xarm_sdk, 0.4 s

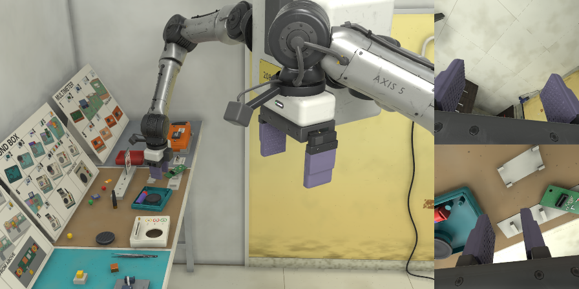R 245 -471 55, -4 -9 -100, -74 -66 9, 34. L 367 441 531, 0 0 -100, 0 -100 0, 94. Base. Camera 737 947 847, -40 -81 -42, -89 46 -2
right.set_servo_cartesian([245.2, -471.3, 55.4, 174.9, -2.3, -48.0])
right.set_gripper_position(311)
left.set_servo_cartesian([367.3, 440.9, 531.4, 180.0, 0.0, 0.0])
left.set_gripper_position(850)
base.move(0.0, 0.0, 0.0)

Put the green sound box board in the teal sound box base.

right.set_servo_cartesian([208.6, -495.1, 57.3, 172.1, 1.4, -14.7])
left.set_servo_cartesian([367.4, 440.9, 531.4, 180.0, 0.1, 0.0])
